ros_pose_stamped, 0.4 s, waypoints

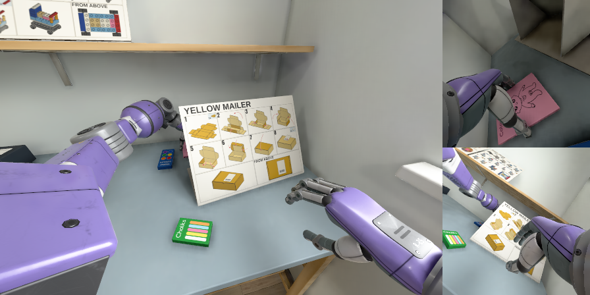R 408 79 142, 22 60 -77, 26 72 64, 48, tips 15 16 124, 21 78 125, 4 78 125, -13 79 121. L 524 605 14, 3 5 -100, -88 48 0, 96, tips 16 9 123, 21 -106 124, 4 -106 124, -13 -105 121. Base. Head 46 31. Camera 191 64 387, 60 61 -52, 72 -70 0
right_pose: {position: {x: 0.4079, y: 0.0787, z: 0.1419}, orientation: {x: 0.161, y: 0.927, z: 0.335, w: 0.060}}
right_gripper: {position: 0.0477}
right_thumb: {thumb_x: 0.0150, thumb_y: 0.0155, thumb_z: 0.1244}
right_index: {index_x: 0.0208, index_y: 0.0780, index_z: 0.1253}
right_middle: {middle_x: 0.0041, middle_y: 0.0785, middle_z: 0.1251}
right_ring: {ring_x: -0.0126, ring_y: 0.0790, ring_z: 0.1215}
left_pose: {position: {x: 0.5237, y: 0.6052, z: 0.0141}, orientation: {x: -0.509, y: 0.860, z: 0.013, w: 0.025}}
left_gripper: {position: 0.0960}
left_thumb: {thumb_x: 0.0158, thumb_y: 0.0091, thumb_z: 0.1234}
left_index: {index_x: 0.0207, index_y: -0.1057, index_z: 0.1236}
left_middle: {middle_x: 0.0037, middle_y: -0.1062, middle_z: 0.1239}
left_ring: {ring_x: -0.0126, ring_y: -0.1054, ring_z: 0.1213}
base: {forward: 0.0000, left: 0.0000, turn_left: 0.000}
head: {pan: 0.799, tilt: 0.549}

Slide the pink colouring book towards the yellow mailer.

right_gripper: {position: 0.0482}
right_thumb: {thumb_x: 0.0151, thumb_y: 0.0164, thumb_z: 0.1244}
right_middle: {middle_x: 0.0041, middle_y: 0.0778, middle_z: 0.1251}
right_ring: {ring_x: -0.0126, ring_y: 0.0783, ring_z: 0.1215}
left_pose: {position: {x: 0.5238, y: 0.6053, z: 0.0298}, orientation: {x: -0.510, y: 0.860, z: 0.012, w: 0.026}}
left_gripper: {position: 0.0851}
left_thumb: {thumb_x: 0.0149, thumb_y: -0.0139, thumb_z: 0.1254}
left_index: {index_x: 0.0200, index_y: -0.0885, index_z: 0.1273}
left_middle: {middle_x: 0.0039, middle_y: -0.1010, middle_z: 0.1247}
left_ring: {ring_x: -0.0124, ring_y: -0.1009, ring_z: 0.1223}
